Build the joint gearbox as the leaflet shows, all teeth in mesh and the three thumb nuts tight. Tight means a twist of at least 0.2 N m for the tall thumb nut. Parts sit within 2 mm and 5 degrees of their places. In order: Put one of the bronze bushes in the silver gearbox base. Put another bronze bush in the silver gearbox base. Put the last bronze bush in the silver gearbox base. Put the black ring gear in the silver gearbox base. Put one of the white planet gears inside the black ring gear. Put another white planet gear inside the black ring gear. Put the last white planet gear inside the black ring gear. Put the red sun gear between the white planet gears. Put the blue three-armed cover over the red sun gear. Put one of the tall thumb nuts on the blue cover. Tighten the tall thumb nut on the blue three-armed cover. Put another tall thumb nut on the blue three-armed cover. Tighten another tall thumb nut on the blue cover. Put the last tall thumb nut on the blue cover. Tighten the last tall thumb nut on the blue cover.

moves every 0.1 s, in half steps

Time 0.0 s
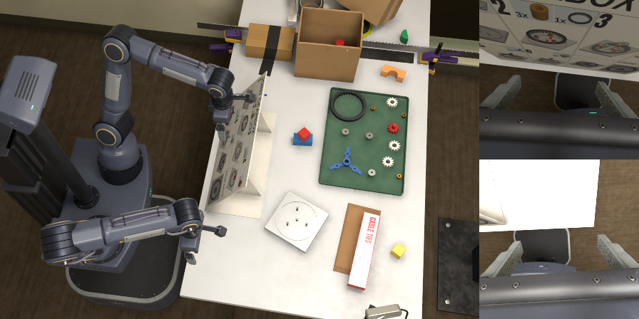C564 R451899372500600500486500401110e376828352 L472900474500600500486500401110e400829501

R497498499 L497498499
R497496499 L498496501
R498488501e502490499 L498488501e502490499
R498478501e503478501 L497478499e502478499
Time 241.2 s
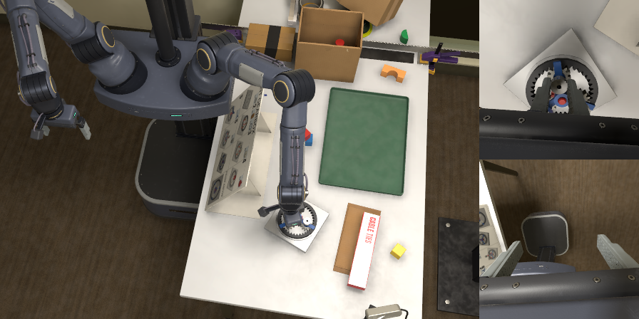C564 R364846436500600500401500514110e343774511 L521938402500600500487500599023e523820454

L499498503499608498500
L499498503500610500500
L499498503500608500510
L499498503500598500508e525522515
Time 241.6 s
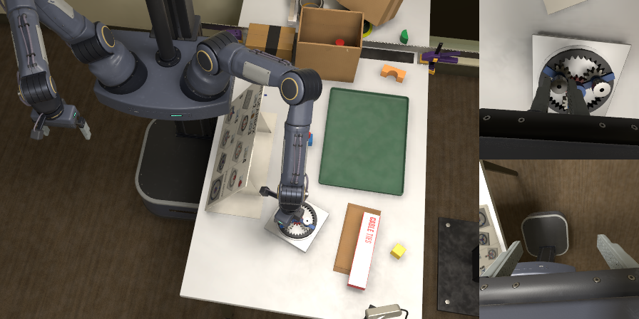C564 R364846436500600500401500514110e343774511 L521938402500600500563500578023e528823457

L499498503500582500500
L499498503500550500500
hold
L498498501500502500500
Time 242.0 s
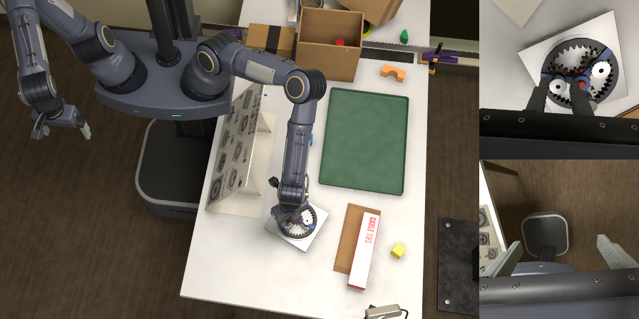C564 R364846436500600500401500514110e343774511 L522938402500600500588500548031e531825459

hold
hold
hold
L498498501500468500500
L498498501500434500500
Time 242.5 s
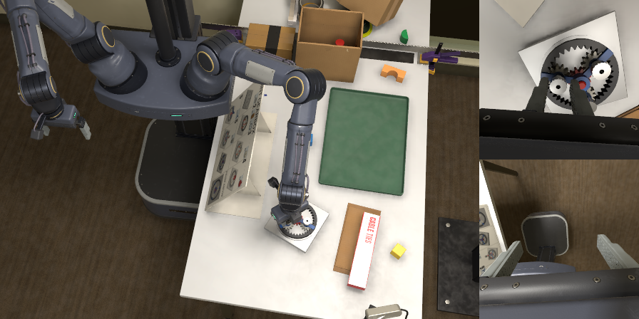C564 R364846436500600500401500514110e343774511 L521938402500600500583500555031e530825458

L498498501499410498500
L498498501497398499500
L498498501498394501500
L499498503501390502500
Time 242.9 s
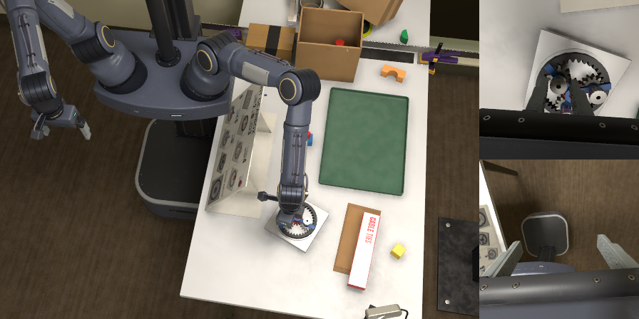C564 R364846436500600500401500514110e343774511 L521938402500600499526501597031e526821455

L498498501500390500500
L498498501500392500500
L499496503500390500500
L499498503500392500500
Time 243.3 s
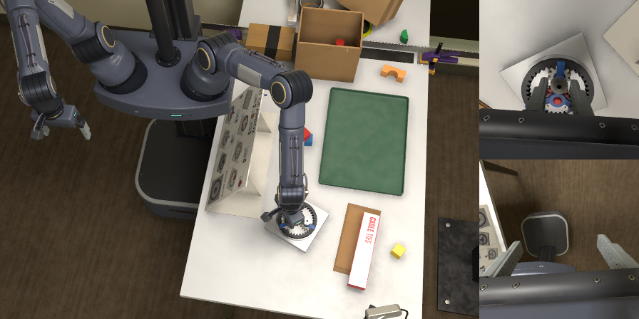C564 R364846436500600500401500514110e343774511 L521938402500600500447500585031e520818452

L498498501500392500500
L499498503500392500500e477492487
L499498503500390500500
L499498503500390500500
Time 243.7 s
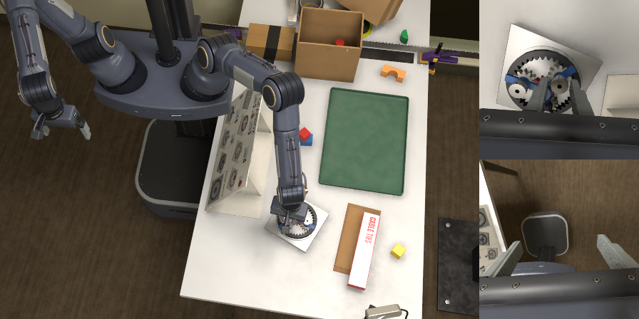C564 R364846436500600500401500514110e343774511 L522938402500600500402500519031e514816449

L498498501498392501500
L498498501498392501500
L498498501500392500500
L498498501500390500500
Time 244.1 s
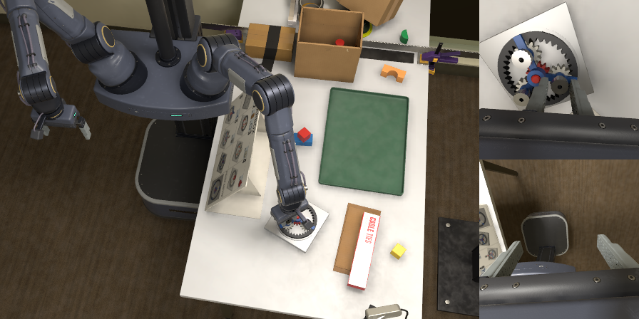C564 R364846436500600500401500514110e343774511 L521938402500600500418500442031e508815445

L499498503500390500500
L499498503500390500500
L498498501498390501500
L498498501498392501500
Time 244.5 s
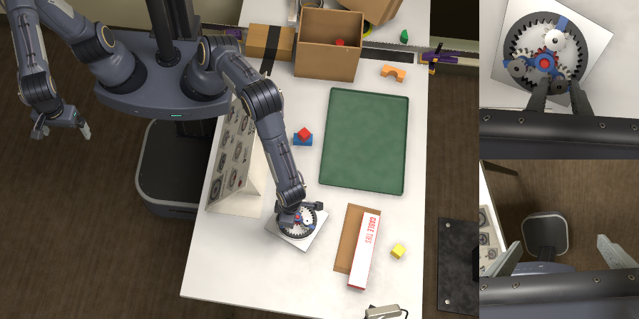C564 R364846436500600500401500514110e343774511 L521938402500600500487500401031e500814441

L499498503500392500500
L499498503500392500500
L499500503500394500500
L499500503500392500469
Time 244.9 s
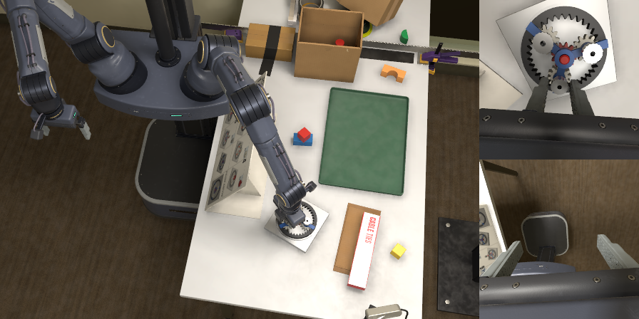C564 R364846436500600500401500514110e343774511 L521938402500600500562500422031e492815438

L500498500498402501500
L498498501498420501500
L499498503500450500500
hold
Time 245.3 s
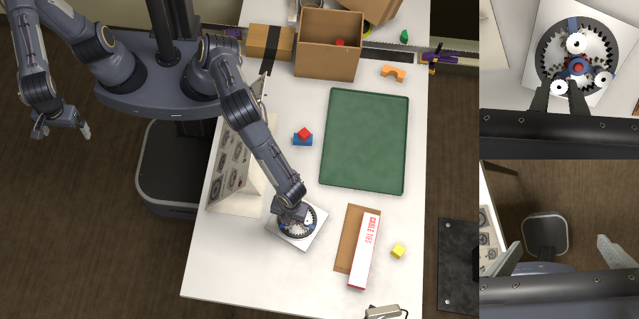C564 R364846436500600500401500514110e343774511 L521938402500600499595500469024e487817436

hold
L499498503500500500500
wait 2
L499498503500532500500
L499498503500566500500
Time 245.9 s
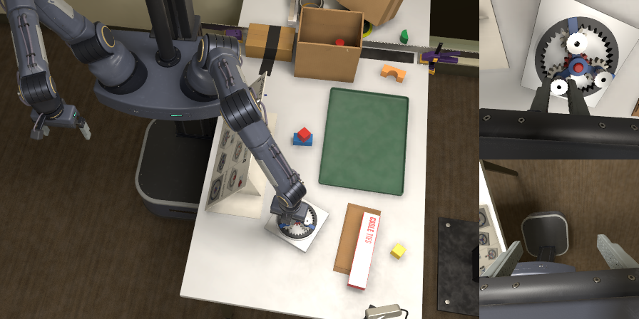C564 R364846436500600500401500514110e343774511 L521938402500600500592500462023e488817436

L499498503500590500500
L499498503500602500500
L499498503500608500500
L499498503500608500500e541494518
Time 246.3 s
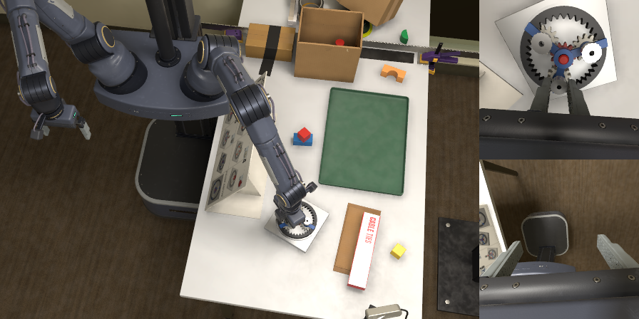C564 R364846436500600500401500514110e343774511 L521938402500600500543500410023e494815439

L499498503500608500500
L499498503500610500500
L499498503500610500500
L499498503500608500500
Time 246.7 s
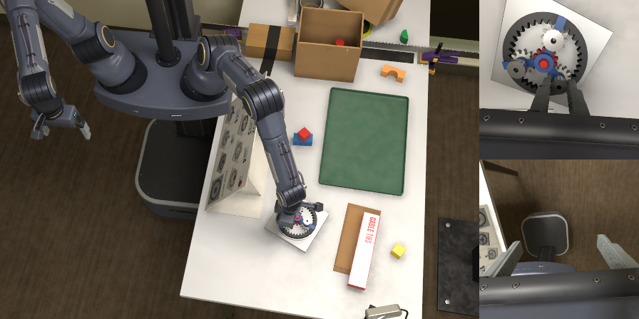C564 R364846436500600500401500514110e343774511 L521938402500600500464500407023e502814442

L499498503500608500500
L499498503500608500500
L499498503500610500500
L499498503500610500500
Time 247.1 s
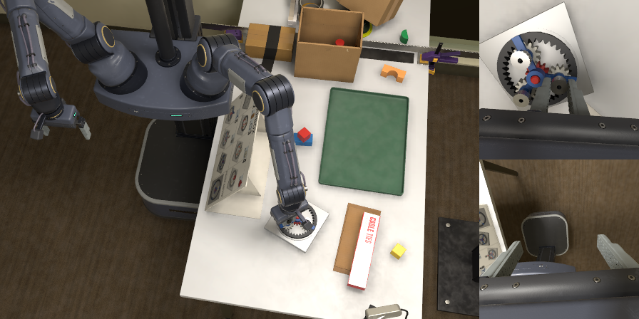C564 R364846436500600500401500514110e343774511 L521938402500600500408500461023e509815446

L499498503500610500500
L499498503500610500500
L499498503500610500500
L499498503499610498500
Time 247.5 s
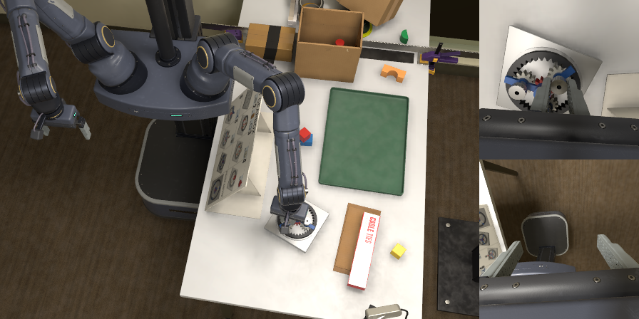C564 R364846436500600500401500514110e343774511 L521938402500600500409500541023e516817449

L499498503499610498500
L499498503500608500500
L499498503500608500500
L499498503499608498500
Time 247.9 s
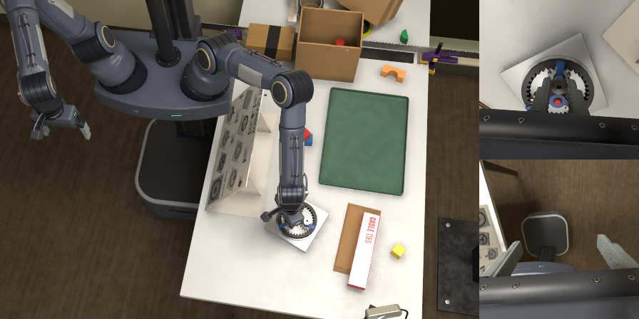C564 R364846436500600500401500514110e343774511 L521938402500600500467500594023e522819453

L499498503499610498500
L499498503499608498500
L499498503500610500500
L501498502500608500510
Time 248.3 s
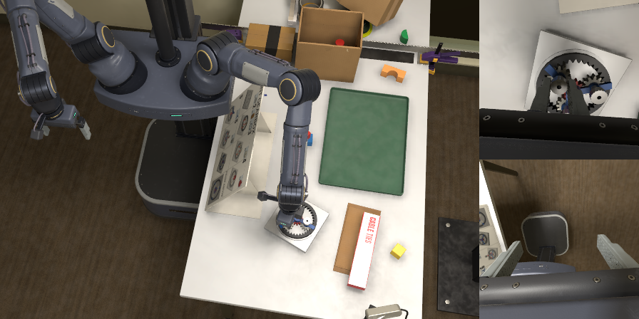C564 R364846436500600500401500514110e343774511 L521938402500600500547500589023e527822456

L501498502500596500507e522520514
L501498502499582498500
L501498502499548498500
L497498502500518500500
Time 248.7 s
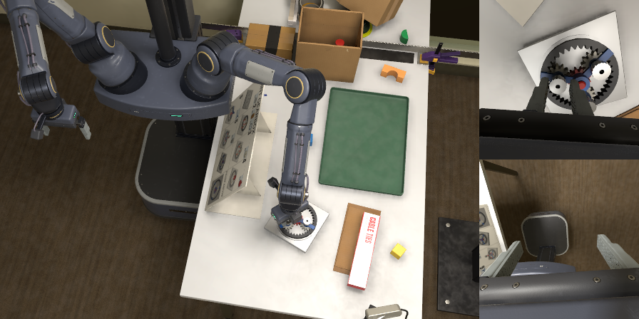C564 R364846436500600500401500514110e343774511 L522938402501600500587500549030e531825459

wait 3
L498498501
hold
hold
L498498501500468500500
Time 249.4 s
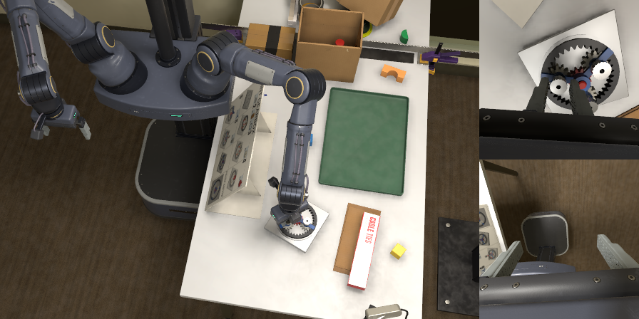C564 R364846436500600500401500514110e343774511 L521938402500600500588500548030e531825458

L498498501500434500500
L498498501500410500500
L499498503500398500500
L499498503500394500500
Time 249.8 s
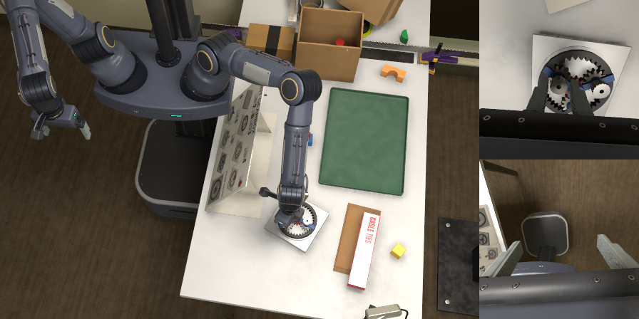C564 R364846436500600500401500514110e343774511 L521938402500600500544500590030e527823456

L499498503500392500500e482488488
L498496501500390500500
L498498501500392500500
L499498503500392500500
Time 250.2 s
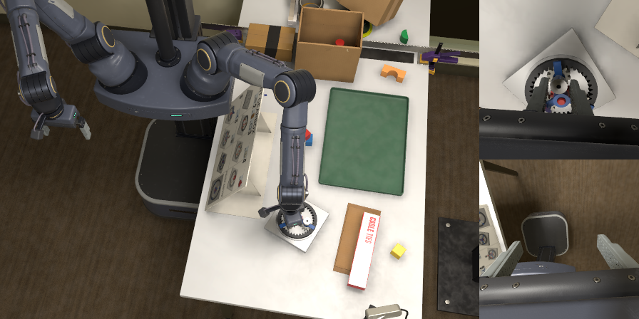C564 R364846436500600500401500514110e343774511 L521938402500600500465500594030e522820453

L499498503500392500500
L498498501500390500500
L498498501500392500500
L498498501500390500500
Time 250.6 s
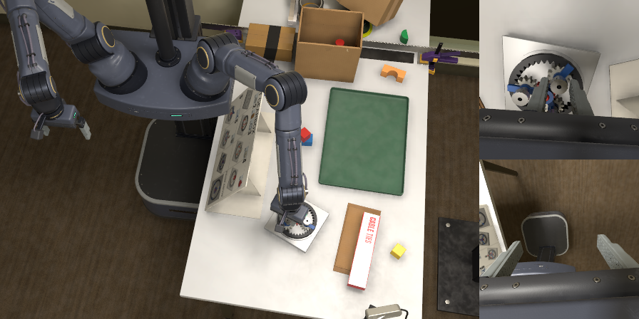C564 R364846436500600500401500514110e343774511 L521938402500600500408500539030e516817449

L499498503500390500500
L499498503500390500500
L499498503500392500500
L498498501500392500500
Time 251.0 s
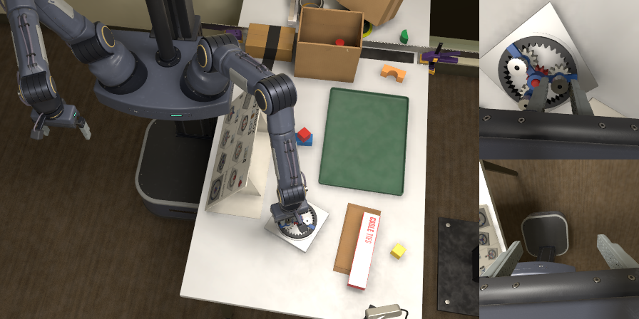C564 R364846436500600500401500514110e343774511 L521938402500600500408500460030e509815446

L498498501500390500500
L498498501500392500500
L499498503500392500500
L499498503500392500500
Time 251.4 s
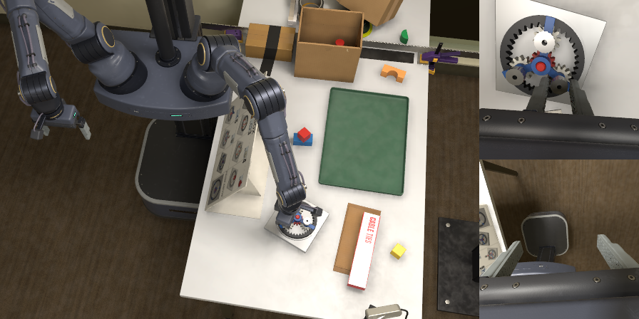C564 R364846436500600500401500514110e343774511 L521938402500600500466500406030e502815442

L499498503500392500500
L498498501500392500500
L500498500498390501500e472504487
L499498503500392500500
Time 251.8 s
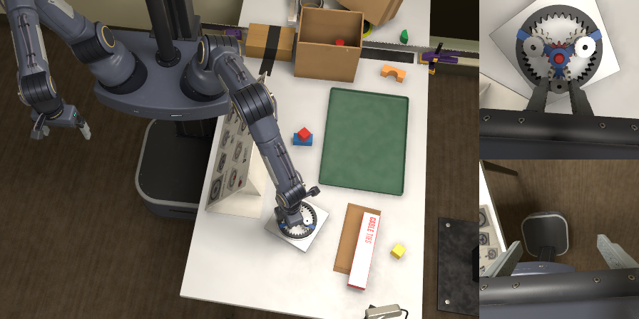C564 R364846436500600500401500514110e343774511 L521938402500600500545500411030e495815439

L499498503500392500470
L498498501499404498500
L499500503500416500500
L499498503500452500500
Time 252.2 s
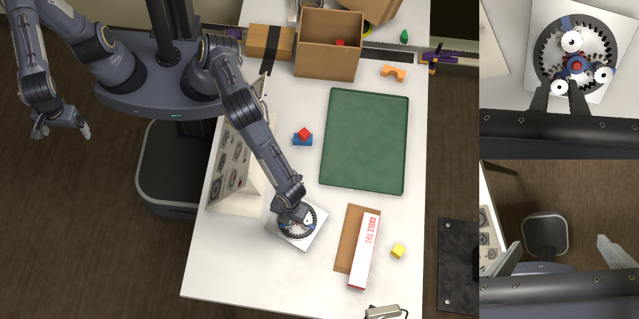C564 R364846436500600500401500514110e343774511 L521938402500600500593500463024e488817436

L499498503500484500500
hold
hold
hold
hold
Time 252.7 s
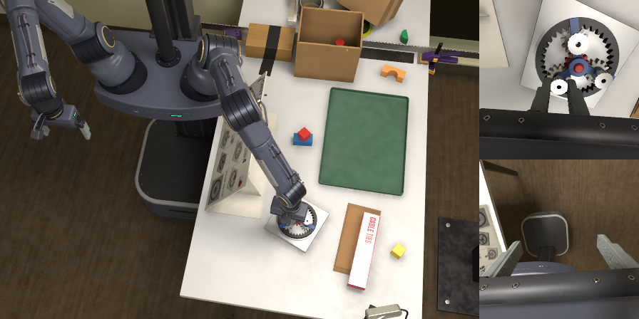C564 R364846436500600500401500514110e343774511 L521938402500600500595500470023e487817436

L499498503500532500500
L499498503500564500500
L499498503500588500500
L499498503500600500500
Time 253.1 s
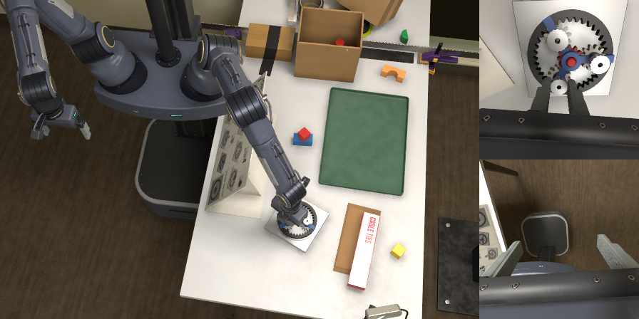C564 R364846436500600500401500514110e343774511 L521938402500600500569500428023e491816437

L499498503500606500500
L499498503500606500500
L499498503500606500500
L499498503500608500500
